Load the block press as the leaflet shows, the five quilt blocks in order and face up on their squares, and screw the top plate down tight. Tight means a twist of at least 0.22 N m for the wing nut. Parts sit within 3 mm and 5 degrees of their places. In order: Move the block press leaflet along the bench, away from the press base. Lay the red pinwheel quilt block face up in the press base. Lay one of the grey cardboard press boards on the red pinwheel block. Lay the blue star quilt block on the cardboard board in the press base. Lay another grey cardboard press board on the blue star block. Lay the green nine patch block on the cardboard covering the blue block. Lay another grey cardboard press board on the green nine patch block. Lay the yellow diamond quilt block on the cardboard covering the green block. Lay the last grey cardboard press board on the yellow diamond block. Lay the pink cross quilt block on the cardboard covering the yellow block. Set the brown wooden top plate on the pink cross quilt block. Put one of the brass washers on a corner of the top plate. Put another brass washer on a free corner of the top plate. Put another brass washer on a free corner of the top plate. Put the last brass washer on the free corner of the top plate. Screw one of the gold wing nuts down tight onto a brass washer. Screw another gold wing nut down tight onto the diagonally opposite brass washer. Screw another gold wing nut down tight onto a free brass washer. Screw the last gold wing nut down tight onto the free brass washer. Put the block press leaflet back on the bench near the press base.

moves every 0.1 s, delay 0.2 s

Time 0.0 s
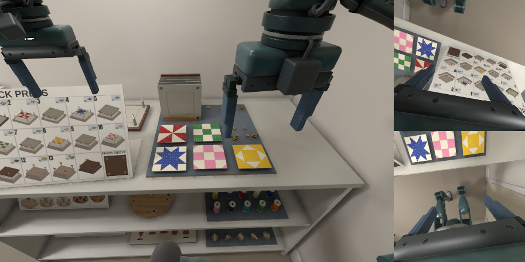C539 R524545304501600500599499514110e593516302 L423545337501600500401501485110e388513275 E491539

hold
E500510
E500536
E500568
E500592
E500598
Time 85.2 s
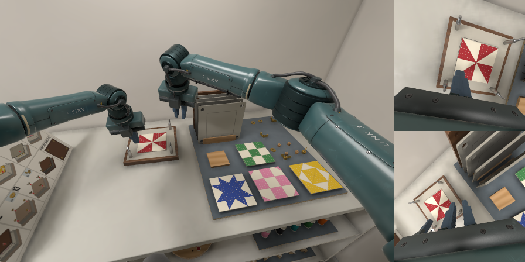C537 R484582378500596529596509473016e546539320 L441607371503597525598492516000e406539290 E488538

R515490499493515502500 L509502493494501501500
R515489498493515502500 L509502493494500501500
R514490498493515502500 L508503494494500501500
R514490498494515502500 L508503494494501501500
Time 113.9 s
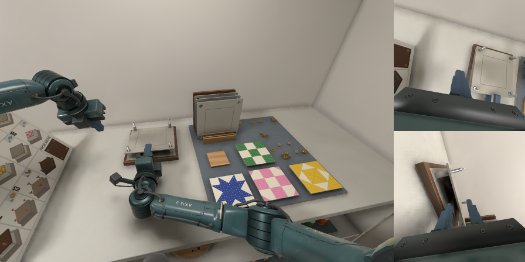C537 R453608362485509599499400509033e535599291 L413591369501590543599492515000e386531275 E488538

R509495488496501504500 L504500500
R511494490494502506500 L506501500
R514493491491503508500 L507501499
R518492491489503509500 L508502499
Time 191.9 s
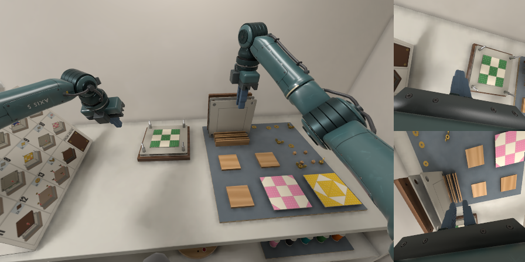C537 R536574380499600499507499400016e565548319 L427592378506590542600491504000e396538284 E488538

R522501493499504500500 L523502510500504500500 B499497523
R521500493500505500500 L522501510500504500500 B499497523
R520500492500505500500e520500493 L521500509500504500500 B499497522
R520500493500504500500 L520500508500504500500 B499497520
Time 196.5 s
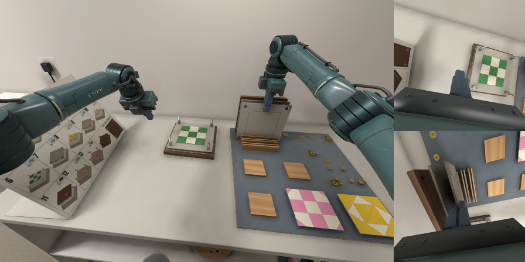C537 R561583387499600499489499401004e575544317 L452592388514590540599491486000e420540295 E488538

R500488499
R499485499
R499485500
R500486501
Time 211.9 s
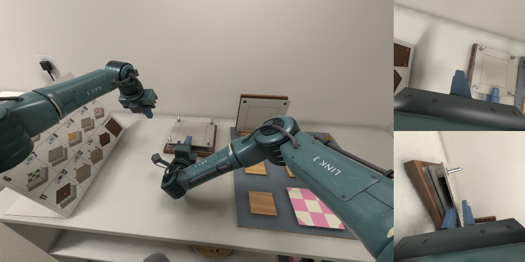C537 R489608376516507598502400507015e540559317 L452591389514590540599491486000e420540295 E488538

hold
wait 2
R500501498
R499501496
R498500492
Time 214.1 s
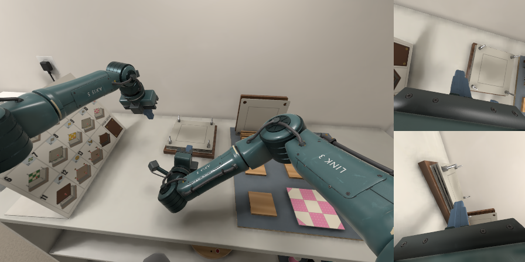C537 R490606364516514598510401512000e543558318 L453591388514590540599491486000e420540295 E488538

R518492487490502515500 L506500494
R518491486490502515500 L507500493
R519492487490503514500 L509500491500499500500
R520494490490504514500e532493496 L512501489500497500500
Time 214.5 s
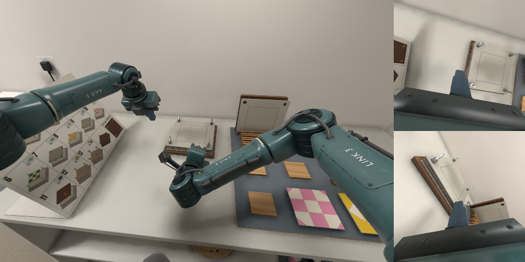C537 R498602358513531594530408526000e556555319 L455591385514590541599491486000e418539294 E488538

R521498492489505514500 L517503485500495500500
R523501494489506513500 L520503482500494500500
R524503494488506513500 L522503480500493500500
R523504495488506513500 L523503479499493500500
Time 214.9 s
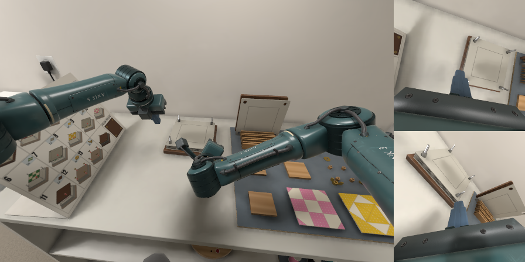C537 R507600354511548587550422537000e571552317 L462592380511590541599491491000e415538294 E488538

R522504496489506513500 L523503478499493500500
R521503496489507512500 L523503478500493500500
R520502495489507512500e527494486 L522503479500493500500
R519503495489506512500 L521504480500493500500
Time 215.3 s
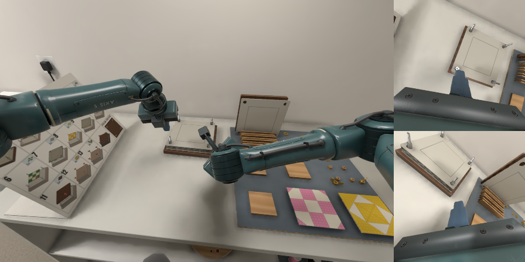C537 R517602352508564577568440543000e585552312 L471593371507590542600492502000e415536294 E488538

R520503496489506512500 L521505479500493500500
R520503496488506512500 L522505478500493500500
R521503496489506513500 L522504478500492500500
R522502495489507513500 L523504478499492500500
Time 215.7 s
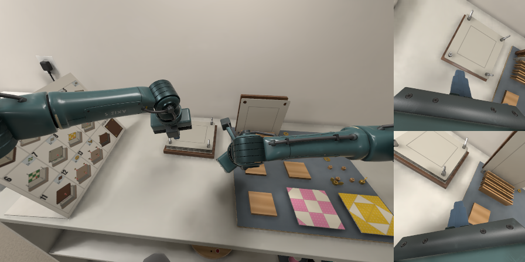C537 R526603350502577564581461544000e597550305 L481595362502590543599492512000e418535294 E488538

R522502494488507513500 L523504478499493500500
R521502495488506512500 L523505478500493500500
R521503495489506512500 L522505479500493500500
R521503496490506512500 L523506479500493500500
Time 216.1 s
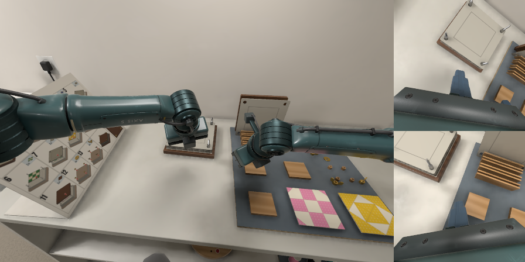C537 R535605348492586551590485540000e609548295 L490597352498590543597492524000e424534296 E488538

R520504496492505510500 L526510479500494500500
R518506497494503507500 L529514478500496500500
R515508497496502503500 L529518480
R514509498498501501500 L528522482
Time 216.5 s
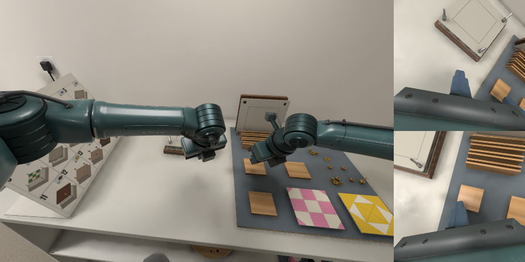C537 R544606346481590540594505534000e617546285 L501600343494590543594491533000e432535297 E488538

R512509499 L526522484
R511509499 L524520485
R507507498 L518514489
R504504499 L511509493
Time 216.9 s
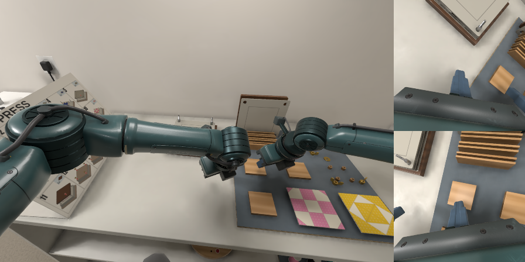C537 R550610346479590538594508533000e619546280 L513609335493590542594492533000e443541297 E488538

R502502500 L505504497e506499499
R501501500e500499500
Le501499500
Re501503500
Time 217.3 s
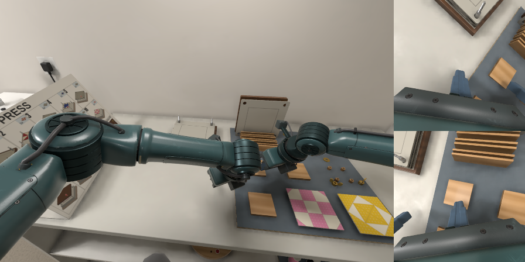C537 R552613345480590538594508533000e620547278 L517614333493590542594491533000e449545297 E488538

Le501497500
Re500504499
hold
hold
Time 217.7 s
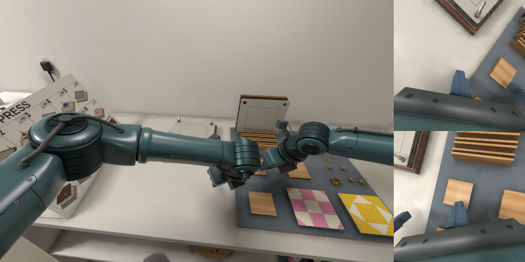C537 R552613345480590538594508533000e620546278 L517613333493590543594491533000e449545297 E488538

hold
hold
B500499499
B500498496
B500497494
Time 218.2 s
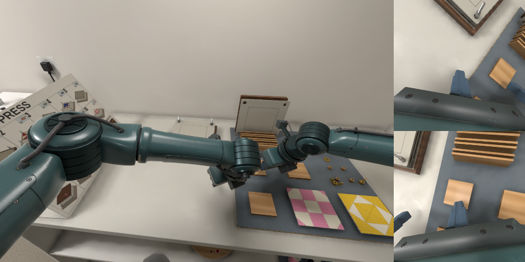C537 R552612345480590538594508533000e620546278 L517613333493590543594491533000e449544297 E488538

B500495491
B499493489
B499492487
B499492486
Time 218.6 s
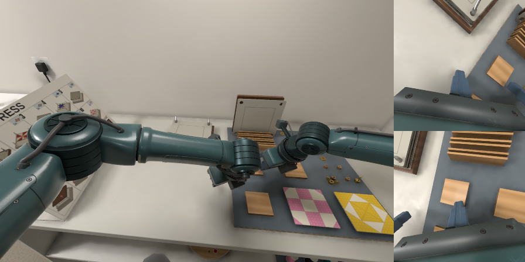C537 R552612345480590538594508533000e620546278 L517613333493590543594491533000e449544297 E488538

B499492485
B499491484
B500490483
B500490483
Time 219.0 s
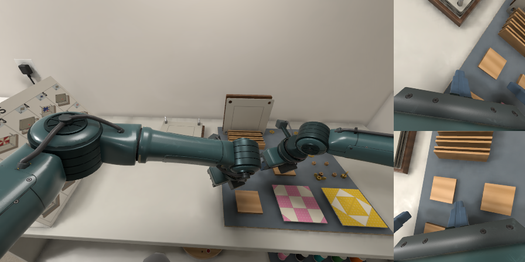C537 R552612345480590538594508533000e620546278 L517613333493590542594491533000e449544297 E488538

B499490483
B499491484
B499492485
B499493487
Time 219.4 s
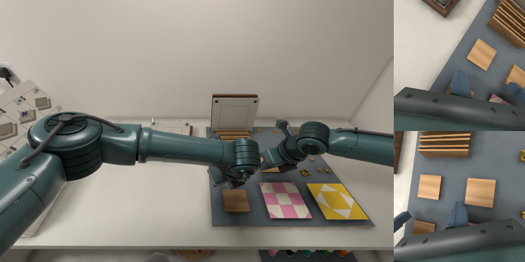C537 R552612345480590537594508533000e620546278 L517613333493590542594491533000e449544297 E488538

B500494489
B500495491
B500496493
B500497496
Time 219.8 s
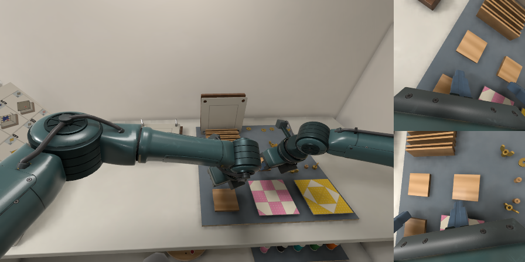C537 R552612345480590538594508533000e620546278 L517613333493590543594491533000e449544297 E488538

hold
hold
hold
hold
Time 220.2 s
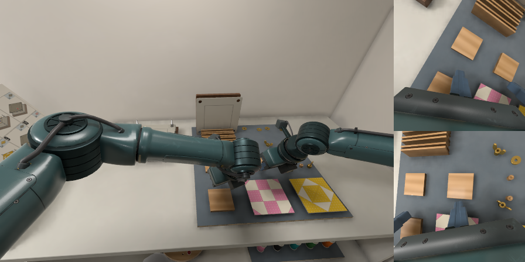C537 R552612345480590538594508533000e620546278 L517613333493590543594491533000e449544297 E488538

hold
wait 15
B500498496
B498492485
B496484469
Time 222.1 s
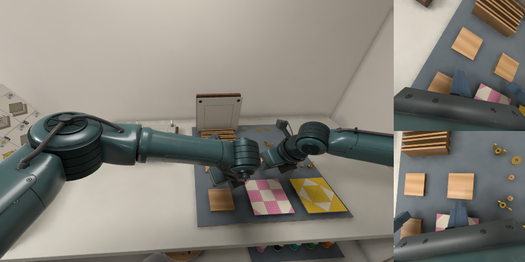C537 R552612345480590538594508533000e620546278 L517613333493590543594491533000e449544297 E488538

B494477454
B492472444
B491470441
B492471444
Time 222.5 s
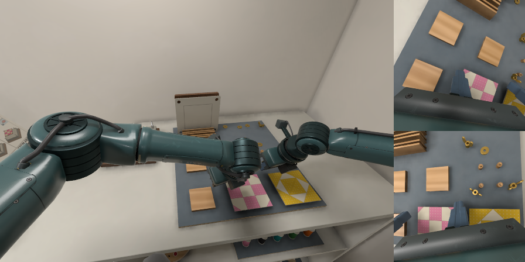C537 R552612345480590538594507532000e617546281 L517613333493590542594491533000e445544296 E488538

B493475451
B495482463
B497490479
hold
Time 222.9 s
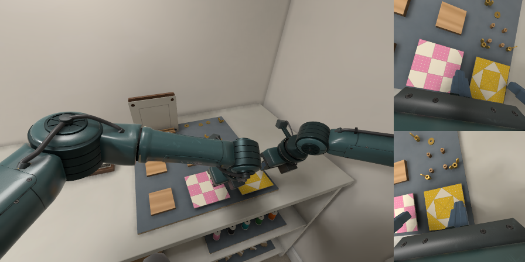C537 R552612345480590538594508533000e618546280 L517613333493590542594492533000e446544296 E488538

hold
hold
hold
hold
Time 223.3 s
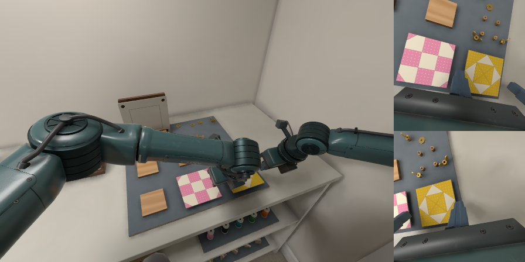C537 R552612345480590538594508533000e620546278 L517613333493590542594491533000e449544297 E488538

R499501501 L500501501
R498502502 L499502501
R498503503 L499503502
R499503504 L499504504
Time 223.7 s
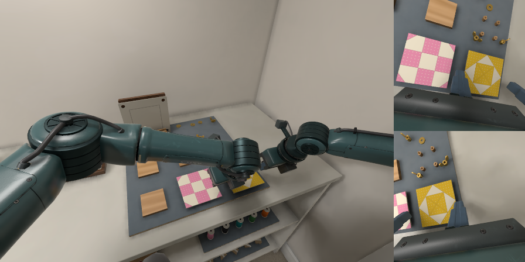C537 R551613346480590538594508533000e620546278 L517613333493590543594491533000e449544297 E488538

R499503504 L500504504500499500500
R498504504 L500504503
R498504504 L499504503
R498504504500499500500 L499504504
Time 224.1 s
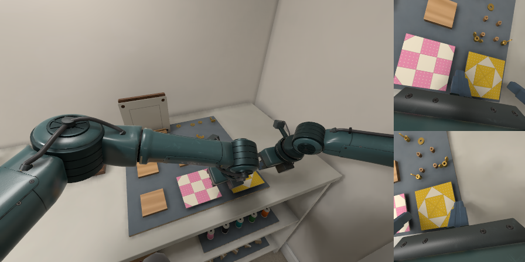C537 R551614347480590538594508533000e619547280 L517615334493590542594491534000e449545297 E488538

R498504504 L500504504
R498505503 L500505503
R498505503 L500505502
R499505502 L500505501
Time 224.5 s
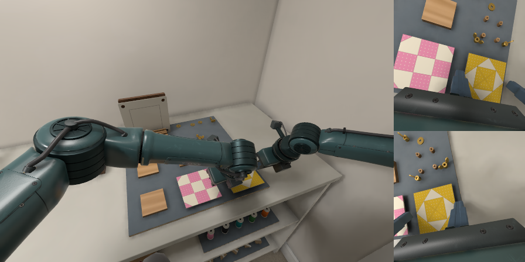C537 R550616349479590537594508533000e618548282 L517616336493590542594491534000e449546297 E488538

R500505501 L500506500
R500506500 L500506500
R500505500 L501504500
R500503500 L501503499
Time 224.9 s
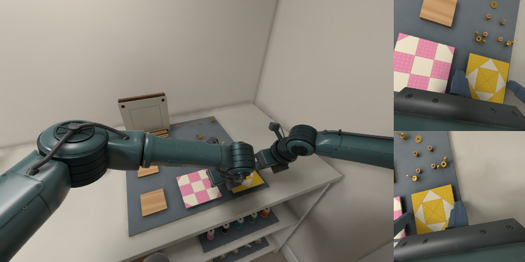C537 R549618350479590537594508533000e617549283 L516619336493590542594491534000e450547297 E488538

hold
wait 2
R499500499 L501500501
R497500498 L503500502
R495500498 L505500502
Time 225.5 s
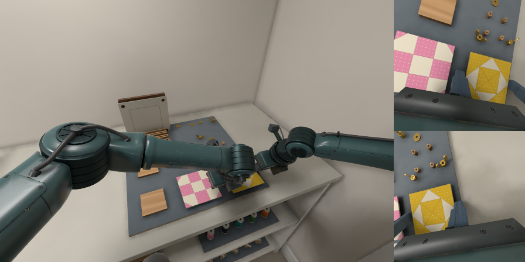C537 R549619350479590537594508533000e617549283 L517620336493590542594491534000e450548296 E488538

R494500498 L506500502
R492501497 L507500502500500500500
hold
L506500501
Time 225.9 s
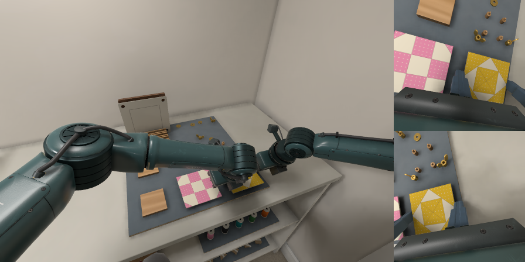C537 R549619349480590538594507533000e617550284 L518620337492590542593492535000e452548296 E488538

R493501497
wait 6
R492500497
R492499497 L505498500
R492497497 L505497500
R493495498 L506494501
R493493497 L506492501
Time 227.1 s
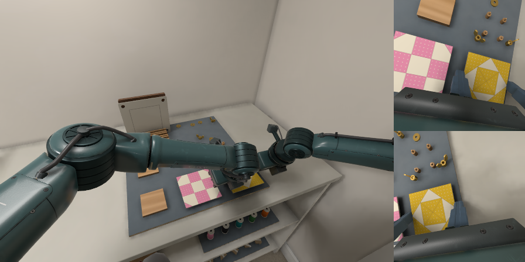C537 R549619349482591538595506532000e617550284 L518620337491590542593493535000e452548296 E488538

R492492497 L506491501
R491492498 L505491501
R490493499 L503492502
R487494499 L501493503
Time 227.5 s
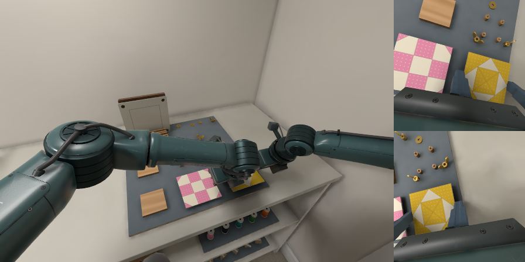C537 R549617349482591538595506532000e617549283 L517618337490590542593494535000e452547296 E488538

R485495500 L498494504
R484496501499499502500 L497495504
R483497501 L497495505500502498500
R484497501 L497495505
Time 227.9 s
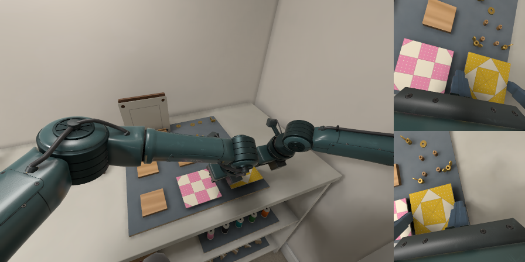C537 R547614350482591538595506532000e616549285 L515615338490590542593494535000e450545297 E488538

R484496501 L497495505
R484496501500499503500 L497495505
R483497501 L497495505
R483496501500499502500 L497495505501502498500
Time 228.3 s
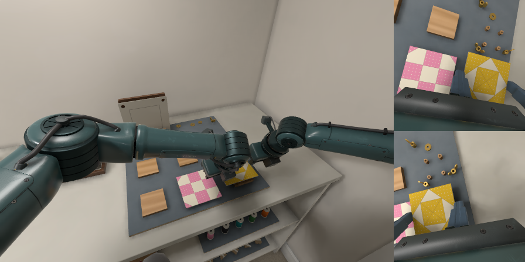C537 R543613352482591538595506531000e614550288 L512614340491591541594494535000e446544297 E488538

R483495501 L497495505
R483496501499499502500 L496495505
R483496502 L497496504
R483496502 L497496505
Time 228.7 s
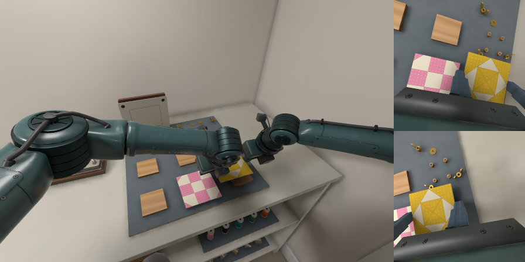C537 R539611353482591539595506531000e611550291 L508612342491590542594494534000e443543297 E488538

R483496501 L496495506500502498500
R483496500500499502500 L496494505
R483496501 L497494505
R484496502 L497495505501502498500
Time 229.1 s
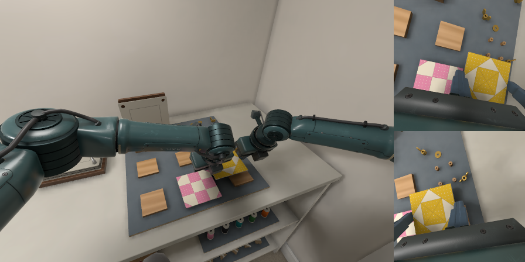C537 R535610355482591538595506530000e608551294 L504611343491591541594494534000e439542298 E488538

R483496502 L497496505
R483496501499499502500 L496496505
R483496501 L497495505
R483496501 L497495505
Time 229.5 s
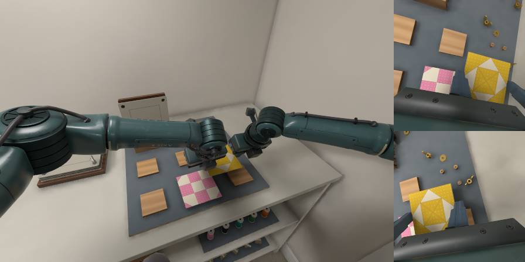C537 R531609357483591539595506530000e605551297 L500609345491590542594494533000e435541297 E488538

R483496500500499503500 L497495505501502498500
R484496501 L497495504
R483496501 L497495504
R483496501499499502500 L497495505500502498500
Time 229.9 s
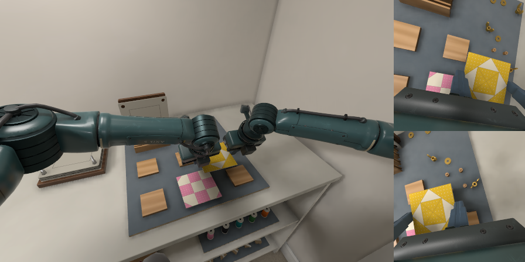C537 R527607358483591539596506529000e602551300 L496608347492590542594494532000e432540297 E488538

R483496501 L497495506
R483495502 L497495505
R483495501500499502500 L497495505
R483496501 L497495505501502498500
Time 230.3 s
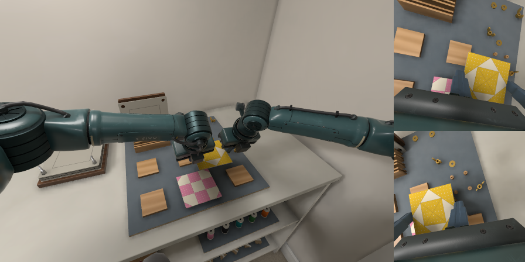C537 R523606360483591538596506528000e599551303 L492607349492591542595494532000e428539297 E488538

R483496501 L497495505
R483496501 L497495505
R484496501 L497495504
R484496501500499502500 L498495504
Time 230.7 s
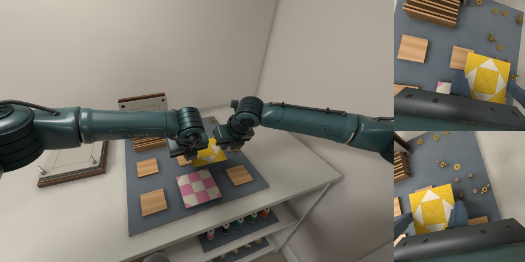C537 R519604362483591539596506527000e595551306 L488605351492590542595494531000e425539296 E488538

R484496501 L498495505500502498500
R484496501 L498495505
R483495501 L497495505
R483495501500499502500 L497495504501502498500
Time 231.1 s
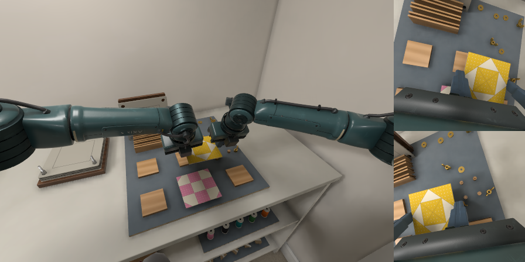C537 R516603363484591539596506527000e592551308 L484604353492591542595494530000e422538296 E488538

R483495501 L498495504
R483495501 L498495505
R483495501499499502500 L497495505
R483496501 L497495505500502498500
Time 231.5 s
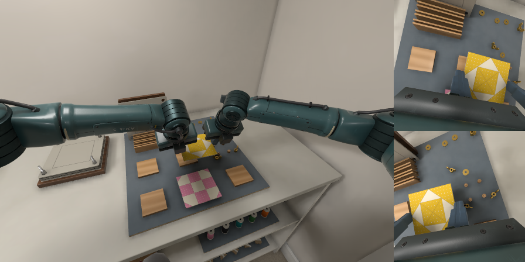C537 R512602365484591539596506526000e588551310 L480602354493590542595494530000e419537295 E488538

R483496501 L497495505
R483496501500499503500 L498495505501502498500
R485496500 L499496504
R486497500 L501496503
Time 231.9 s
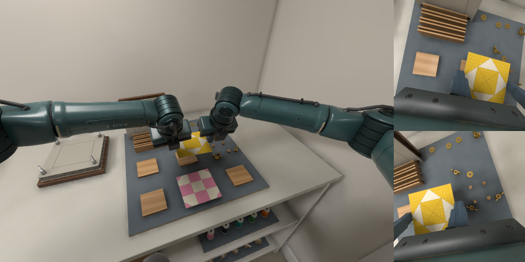C537 R508600367484591539597506526000e584551312 L476601356493591542595494529000e417537294 E488538

R488497499 L503497502
R490498498 L505498502
L506498501
hold
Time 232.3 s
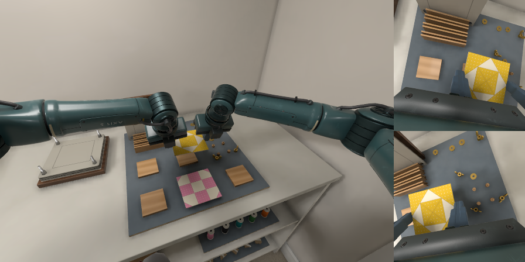C537 R505599368484591539597506525000e582551313 L473600358493591542596494529000e415536294 E488538

hold
R492498497 B500502501
B500506502
B499511503
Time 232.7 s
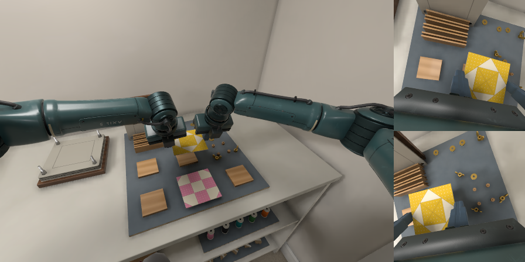C537 R505599368484591539597507525000e582551314 L473600358493590542596494529000e415536293 E488538

B499516504
B499522506
B498527508
B498530509
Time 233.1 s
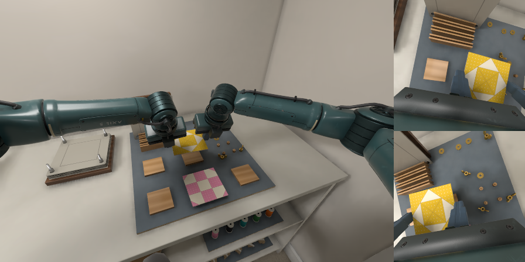C537 R505599368484591539597507525000e583551314 L473600358493590542596494529000e416536294 E488538

B498533510
B498535510
B498536510
B498536510
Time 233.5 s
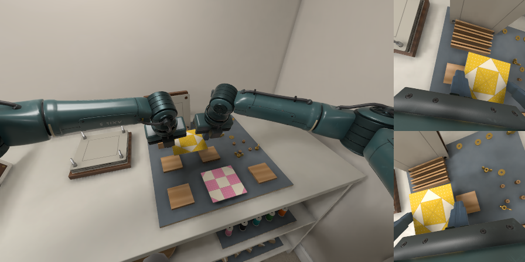C537 R505599368484591539597507525000e583551314 L473600358493590542596494529000e417536294 E488538

B497535510
B497533510
B498531509
B499527508
